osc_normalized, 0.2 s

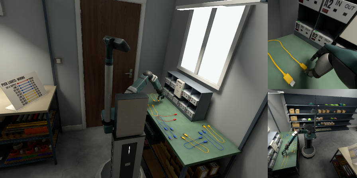R 454 -584 49, 34 5 -94, 12 -99 -1, 21, tips 16 21 124, 15 72 126, 7 43 74. Base. Camera -1011 330 918, 85 -31 -41, -30 -95 10

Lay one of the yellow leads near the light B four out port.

[0.056, 0.009, -0.099, 0.007, 0.009, 0.014, 0.55, 0.000, 0.000, 0.000, 0.000, 0.000, 0.000, 0.000, 0.000, 0.000, 0.000, 0.000, 0.000]
